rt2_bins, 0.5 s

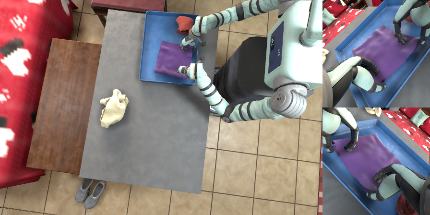R 437 -80 828, -35 14 -93, 93 15 -33, 31, tips 13 18 104, 18 61 106, 3 61 105. L 436 56 829, -34 -13 -93, -93 16 32, 30, tips 12 -18 105, 17 -61 105, 3 -61 105. Base. Camera 534 421 2034, 2 -12 -99, -99 -13 0

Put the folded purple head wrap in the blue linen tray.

0 125 128 130 126 157 128 157 128 128 128 128 128 128 128 128 128 125 128 130 129 158 128 158 128 128 128 128 128 128 128 128 128 128 128 128
